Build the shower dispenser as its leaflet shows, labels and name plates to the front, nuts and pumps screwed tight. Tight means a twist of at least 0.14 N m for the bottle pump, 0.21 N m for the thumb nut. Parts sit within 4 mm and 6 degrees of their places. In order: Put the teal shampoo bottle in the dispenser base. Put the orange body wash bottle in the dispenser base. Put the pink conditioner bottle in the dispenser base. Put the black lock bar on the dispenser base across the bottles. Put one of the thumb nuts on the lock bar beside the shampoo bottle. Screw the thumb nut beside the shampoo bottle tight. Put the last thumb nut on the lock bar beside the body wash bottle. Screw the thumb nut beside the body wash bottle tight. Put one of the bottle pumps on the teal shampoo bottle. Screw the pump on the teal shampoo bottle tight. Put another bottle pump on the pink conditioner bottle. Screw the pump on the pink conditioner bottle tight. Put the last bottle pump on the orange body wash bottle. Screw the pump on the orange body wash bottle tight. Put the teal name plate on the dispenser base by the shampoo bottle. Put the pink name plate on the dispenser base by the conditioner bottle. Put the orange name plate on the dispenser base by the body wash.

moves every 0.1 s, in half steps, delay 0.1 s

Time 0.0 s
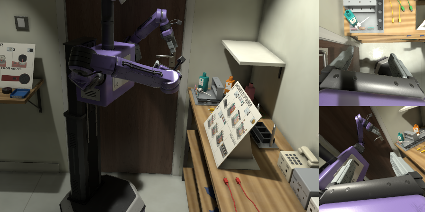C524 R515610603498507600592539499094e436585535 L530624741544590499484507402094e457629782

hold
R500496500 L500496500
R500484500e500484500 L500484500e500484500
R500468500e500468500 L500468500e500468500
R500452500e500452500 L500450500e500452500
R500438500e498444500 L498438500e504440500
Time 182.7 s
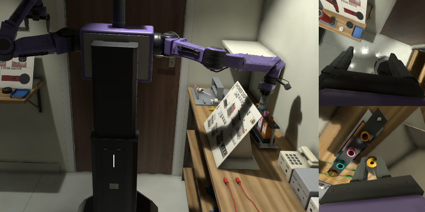C524 R637660614488599494447488416026e565592593 L342593691485590541597507522094e331599608

R571522396511498472500e500502500
R554532423506484483500
R535538449503476495500
R519532474500480500500
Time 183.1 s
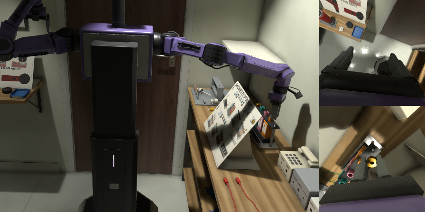C524 R647664598501600500447500415026e565588593 L341594691485590541597506522094e331599608

hold
hold
hold
hold
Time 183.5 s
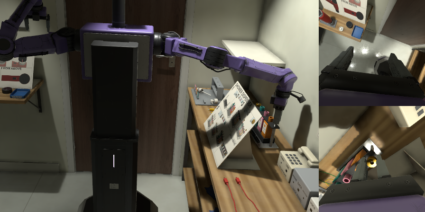C524 R649667596500600500453500412026e567592595 L341594691485590541597507522094e331599608

hold
R500504500501498502500
R498506500
R498508501501498502500
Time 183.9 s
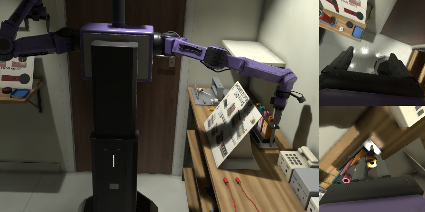C524 R649667596500600500454500411026e567592595 L341594691485590541597507522094e331599608

R498510500
R500514500
R500516500
R500516500
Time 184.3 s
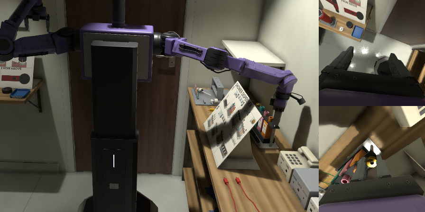C524 R648669596499600501454500411026e568594595 L341594691485590541597507522094e331599608

R500514500
hold
hold
hold
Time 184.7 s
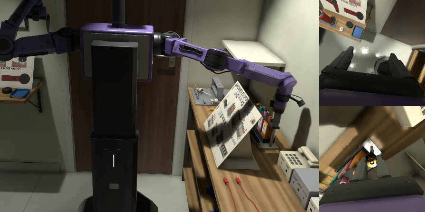C524 R648671596499600500454500411026e568595596 L341594691485590541597507522094e331599608

hold
R500502500498546500500
R498502500499592498500e500484498
R498504500499628498500
R498504500500642500500
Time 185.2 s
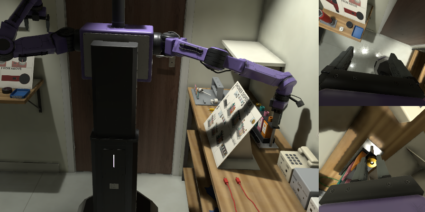C524 R648671596499600500444500417026e568593596 L341594691485590541597507522094e331599608

R496504499500646500500
R496504499500646500500e510470511
R496504499500646500500
R496504499500646500500
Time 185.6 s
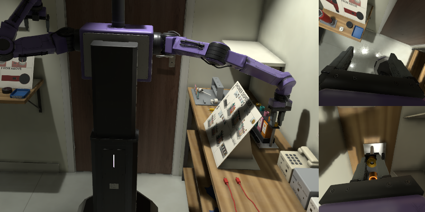C524 R648671596500600500400500491026e569588597 L341594691485590541597507522094e331599608

R496504499500648500500
R496504501500648502500e513468522
R496504501500648502500
R496504501500646502500
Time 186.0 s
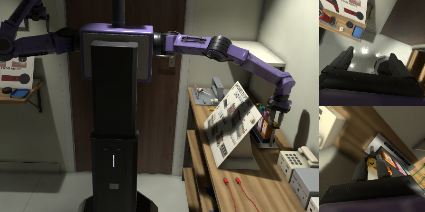C524 R648671596501600500426501568026e571582600 L341594691485590541597507522094e331599608

R496504501501646502500
R498504501501646502500e513476530
R498504501500646500500
R498504501500648500500
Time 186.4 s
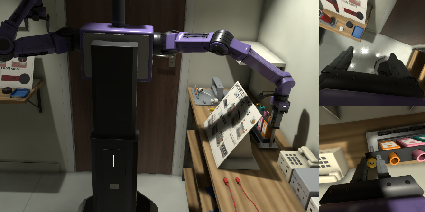C524 R648671596501600500500500600026e573577605 L341594691485590541597507522094e331599608

R498504501500648500500
R498504501501648502500e516484535
R498504501501646502500
R500504502500646502500
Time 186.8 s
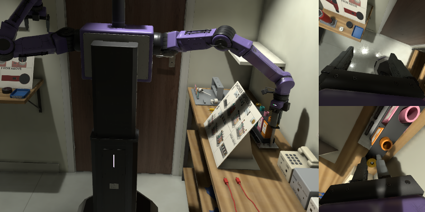C524 R648671597501600500574499567026e576574611 L341594691485590541597507522094e331599608

R500504500500646502500
R498504500500648502500
R498504500500648500500e516496535
R500502500500646500500
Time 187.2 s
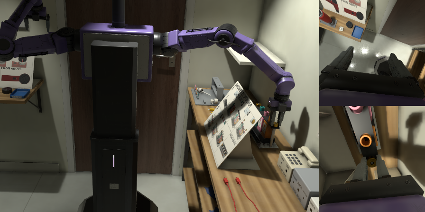C524 R648671597500600500600500491026e579572617 L341594691485590541597507522094e331599608

R498502500500646500500
R498502500500640500500
R498502500500602502500
hold
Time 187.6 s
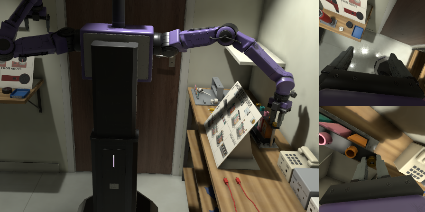C524 R649671597501600500561500421025e582572623 L342593691485590541597507522094e331599608

hold
hold
R498502501500502500500
hold
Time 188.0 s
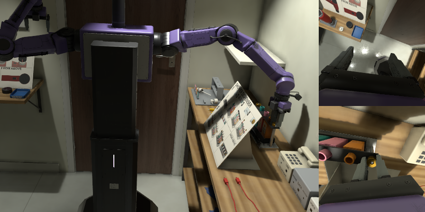C524 R649671597500600500540500408025e583572624 L341594691485590541597507522094e331599608

hold
hold
R498502501500500502514
R498502501500500502511
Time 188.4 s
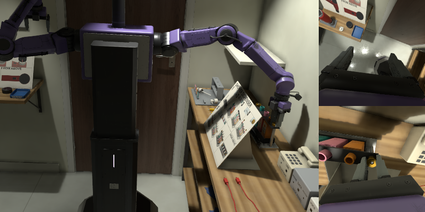C524 R649671597501600500539500408025e582572624 L341594691485590541597507522094e331599608

hold
R500500500
R498500500500492500500
R497498497500482500500
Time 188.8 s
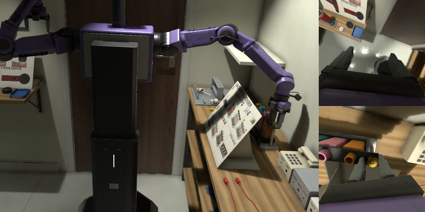C524 R648672597500600500539500408036e583573625 L341594691485590541597507522094e331599608

R497498497502454500500
R499498498502416500500
R500500500500382500500e486500464
R500500500500364500500
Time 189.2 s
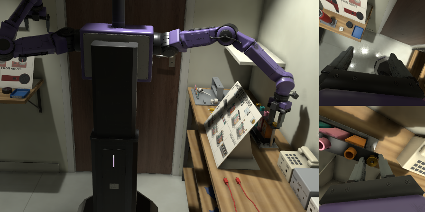C524 R648672596500600500565500424036e582572623 L341594691485590541597507522094e331599608

R500500500500356500500
R500500500500354500500
R500500500500354500500
R500500500500354500500
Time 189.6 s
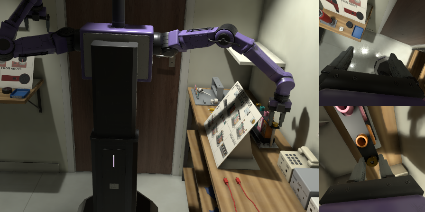C524 R648672596500600500600500495036e579573617 L341594691485590541597507522094e331599608

R500500500500354500500
R500498500502354500500e482516463
R500498500500354500500
R500500500500354500500e479522460
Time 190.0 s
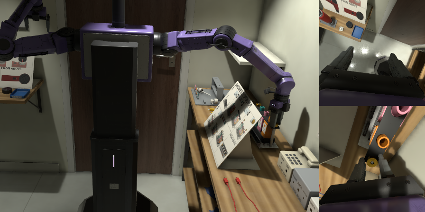C524 R648672597500600500571500570036e577574611 L341594691485590541597507522094e331599608

R500500500500354500500
R500500500500354500500
R500500500500354500500
R500500498500354500500e482528471
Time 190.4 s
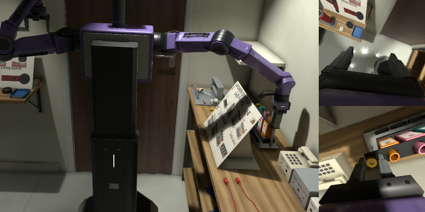C524 R648671596500600500496500600036e574578605 L341594691485590541597507522094e331599608

R500500500500354500500
R500500498500356500500
R500500500500356500500e485534476
R500500500498354500500
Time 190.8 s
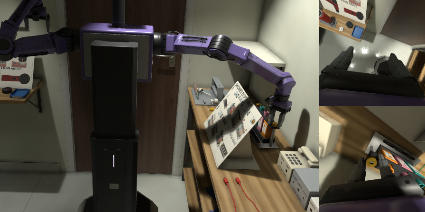C524 R648672596500600500424500565036e571582601 L341594691485590541597507522094e331599608

R500500500500354500500
R500500500500354500500
R500500500500354500500e485532484
R500500500500354498500
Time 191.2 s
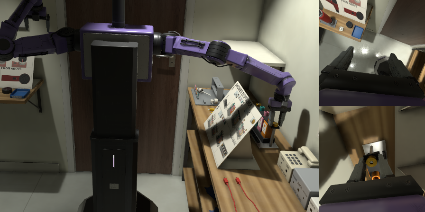C524 R648671596500600500401500487036e569587598 L341594691485590541597507522094e331599608

R500500500500354498500e488536483
R500500500500354500500
R500500500498378500500
R500500500498422500500
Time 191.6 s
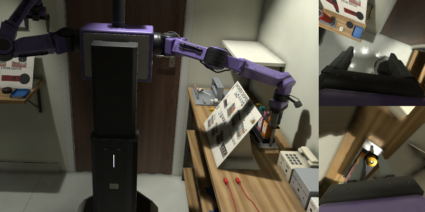C524 R648671596500600500442500418036e567593595 L341594691485590541597507522094e331599608

hold
hold
hold
hold
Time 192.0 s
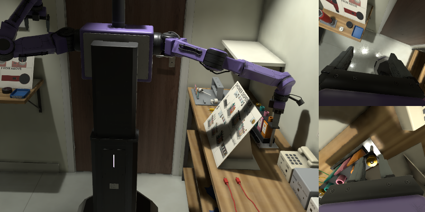C524 R648672596500600500463500407036e567594595 L341594691485590541597507522094e331599608

R500500500500500500464
hold
hold
hold
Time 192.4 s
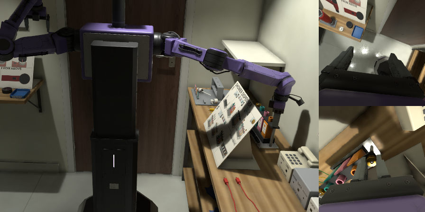C524 R648672596500600500464500407025e567594595 L341594691485590541597507522094e331599608

R500500500500524500500e500502500
R500500500502566500500
R500500500502604500500
R500500500500626500500e508474508
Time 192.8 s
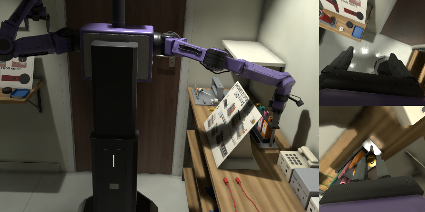C524 R648672596500600500446500416025e567594595 L341594691485590541597507522094e331599608

R500500500500636500500
R500500500500638500500
R498500500500638500500e509468513
R499500498500638500500
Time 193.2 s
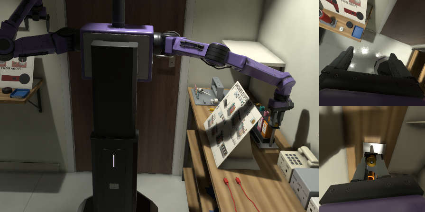C524 R648672597500600500403500476025e569589597 L341594691485590541597507522094e331599608

R499500498500638500500
R498500500500638500500e512472517
R498500500500638500500
R496500499500638500500
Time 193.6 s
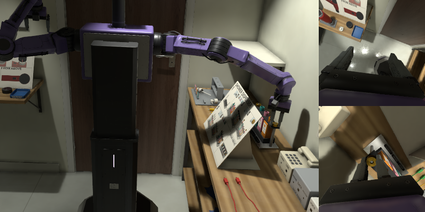C524 R648672597500600500414500552025e571584599 L341594691485590541597507522094e331599608

R496500499500638500500e512474519
R496500499500638500500
R496500499500638500500
R496500499500638500500
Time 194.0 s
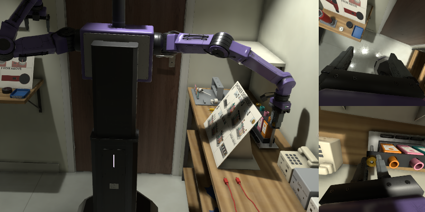C524 R648672596500600500476500597025e573580603 L342593691485590541597507522094e331599608

R496500499500638500500
R496500501500638500500e516482527
R496500501500638500500
R496500501502638500500
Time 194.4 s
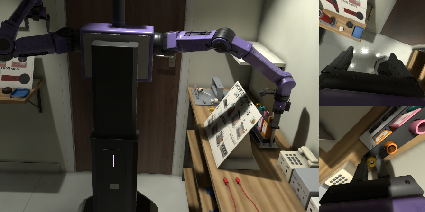C524 R648672596500600500552500586025e575576608 L342593691485590541597507522094e331599608

R496500501502638500500
R496500501500638500500
R496500501500638500500
R496500501500640500500
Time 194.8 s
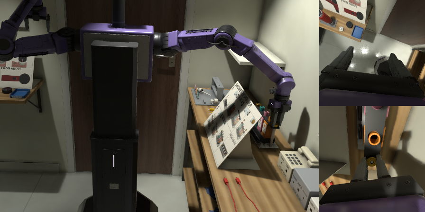C524 R648672596500600500597500524025e578574613 L342593691485590541597507522094e331599608

R498500501500640500500e513494530
R498500501500638500500
R498500501500638500500
R498500501500638500500
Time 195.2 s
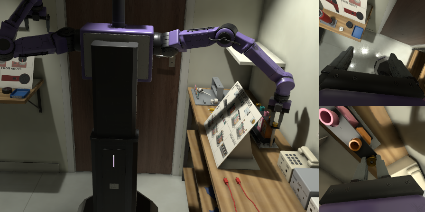C524 R648672596500600500585500448025e580572619 L341593691485590541597507522094e331599608

R498500501500614500500
R498500501500574500500
hold
hold
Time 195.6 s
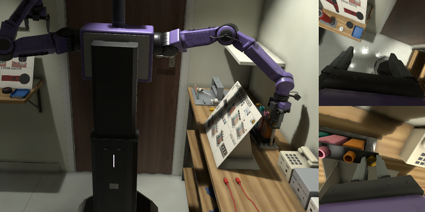C524 R648672596500600500542500409025e582572623 L342593691485590541597507522094e331599608

hold
hold
R498500500500498500515
R498500500500498500511
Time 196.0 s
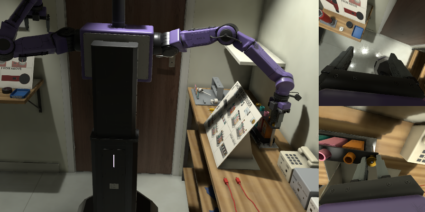C524 R648672596500600500539500408026e582572624 L341593691485590541597507522094e331599608

R500500500
hold
R502500500500492500500
R500500500500456500500
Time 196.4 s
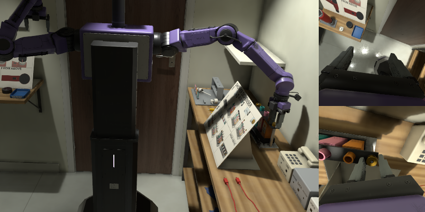C524 R648672596500600500540500408036e582572624 L341594691485590541597507522094e331599608

R500500502500414500500
R500500502500382500500
R500498500500368500500
R500500498500364500500e485506461
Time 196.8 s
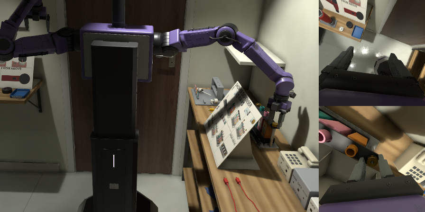C524 R648672597500600500577500436036e581572622 L341594691485590541597507522094e331599608

R500500500500362500500
R500500500500362500500
R500498500500362500500
R500500500500362500500
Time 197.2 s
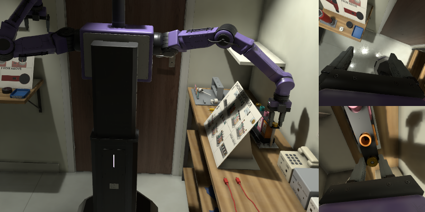C524 R648672596500600500600500509036e579573616 L341594691485590541597507522094e331599608

R500500500500362500500e482516463
R500500500500362500500
R500500500500362500500
R500500498500362500500
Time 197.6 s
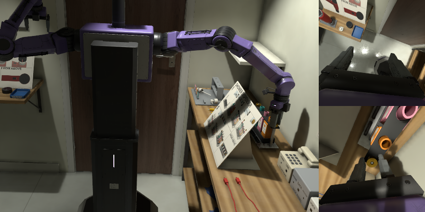C524 R648672596500600500564500577036e576575610 L341594691485590541597507522094e331599608

R500500500500362500500e483524467
R500500500500362500500
R500500500500362500500
R500500500498362500500
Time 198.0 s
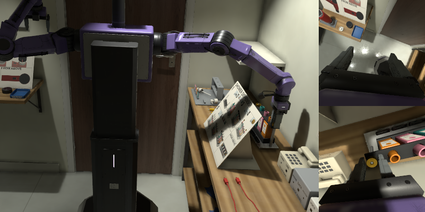C524 R648672596500600501491499600036e574578605 L341594691485590541597507522094e331599608

R500500500498362500500e484528473
R500500500500362500500
R500500500500362500500
R500500498500364500500
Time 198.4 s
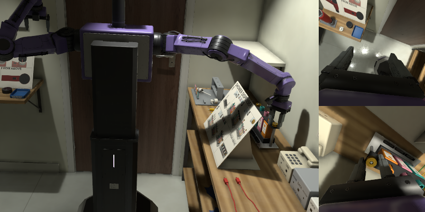C524 R648672596500600500423500564036e571583600 L341594691485590541597507522094e331599608

R500500500500362500500e484530482
R500500500500362500500
R500500500500362500500
R500500500500362500500e487532486
